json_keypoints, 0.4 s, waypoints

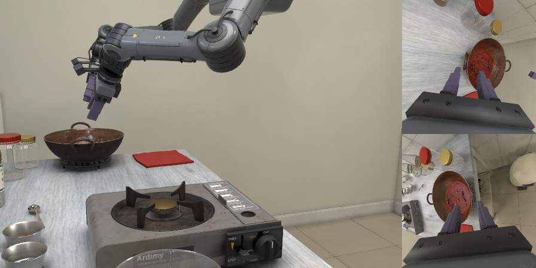R 486 -394 219, 34 45 -83, 5 -89 -46, 39. L 495 -12 217, 34 -46 -82, -9 -88 46, 40. Base. Camera 580 1257 403, -32 -93 -20, -95 32 1
{"right": {"points": [445.6, -447.8, 319.0, 484.5, -368.1, 232.9, 487.3, -420.4, 205.9]}, "left": {"points": [454.0, 44.1, 315.3, 491.8, -37.8, 230.8, 497.4, 14.8, 203.3]}, "base": [0.0, 0.0, 0.000]}

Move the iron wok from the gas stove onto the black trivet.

{"right": {"points": [443.4, -452.0, 335.1, 481.8, -371.7, 249.3, 484.6, -424.0, 222.0]}, "left": {"points": [451.6, 47.8, 332.1, 488.9, -34.2, 247.3, 494.5, 18.4, 219.9]}, "base": [0.0, 0.2, 0.000]}
